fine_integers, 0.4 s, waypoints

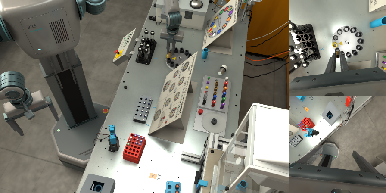R 493 -170 1304, 0 0 -100, 0 -100 0, 128. L 157 623 1003, 0 0 -100, 67 74 0, 15. Base. Camera 1128 -26 2254, -50 24 -83, 44 90 0
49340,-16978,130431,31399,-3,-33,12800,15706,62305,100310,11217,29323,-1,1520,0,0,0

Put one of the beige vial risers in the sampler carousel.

49382,-17080,130395,31412,-8,-14,12800,15571,62068,99451,11221,29313,-27,0,4,-6,-5
